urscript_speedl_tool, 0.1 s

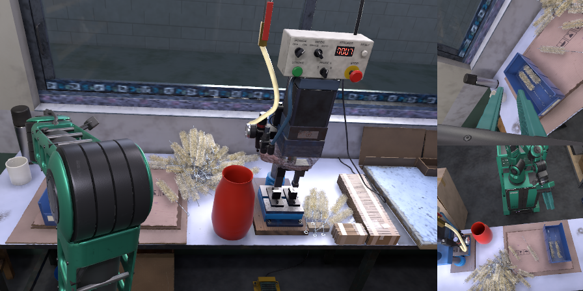R -402 558 845, -28 60 75, 47 77 -44, 28. Camera 929, 4 52 85, 100 -8 0

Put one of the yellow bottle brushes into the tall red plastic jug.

speedl(in_tool([-0.056, 0.046, 0.127, -0.24, 0.05, -0.70]), a=5)
rq_move(200)
